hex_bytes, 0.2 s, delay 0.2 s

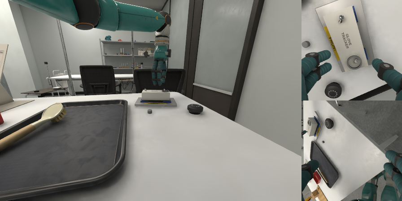R 369 -37 128, -47 77 44, 56 64 -52, 109, tips 0 -64 145, 12 63 146, -12 62 147. L 46 63 519, 0 100 0, 40 0 92, 68, tips 0 43 145, 12 -42 147, -12 -42 146. Base. Head 22 17. Camera 923, 0 29 96, 100 0 0

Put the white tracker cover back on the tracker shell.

8008008008008008002118008008008008008008008008007DD81F8008077FC97A74F800800800800800800800800800800800800800800
